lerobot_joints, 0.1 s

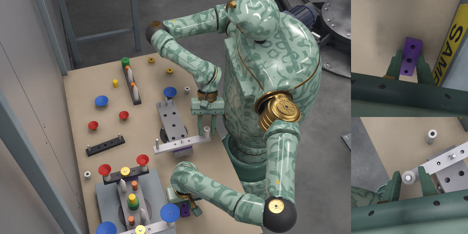R joints 94 2 -87 126 -138 85 19, 264 139 125, 7 51 -86, 99 -13 0, 34. L joints 109 75 -118 123 -124 88 -64, 383 353 14, -1 1 -100, 100 6 0, 27. Torso joints 304. Base. Camera 503 857 1223, -10 -59 -80, -99 16 1
{"right_j1.pos": 94.0, "right_j2.pos": 1.6, "right_j3.pos": -87.0, "right_j4.pos": 125.6, "right_j5.pos": -137.7, "right_j6.pos": 85.5, "right_j7.pos": 19.2, "right_grip.pos": 31, "left_j1.pos": 109.2, "left_j2.pos": 75.2, "left_j3.pos": -118.5, "left_j4.pos": 122.8, "left_j5.pos": -123.6, "left_j6.pos": 87.8, "left_j7.pos": -64.2, "left_grip.pos": 25, "t1.pos": 304.3, "forward.pos": 0.0, "left.pos": 0.0, "turn_left.pos": 0.0}

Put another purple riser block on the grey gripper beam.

{"right_j1.pos": 94.3, "right_j2.pos": 1.8, "right_j3.pos": -86.7, "right_j4.pos": 125.8, "right_j5.pos": -137.4, "right_j6.pos": 85.6, "right_j7.pos": 19.1, "right_grip.pos": 31, "left_j1.pos": 109.5, "left_j2.pos": 75.2, "left_j3.pos": -118.3, "left_j4.pos": 122.9, "left_j5.pos": -123.5, "left_j6.pos": 88.4, "left_j7.pos": -64.4, "left_grip.pos": 16, "t1.pos": 304.3, "forward.pos": -0.1, "left.pos": 0.0, "turn_left.pos": 0.0}
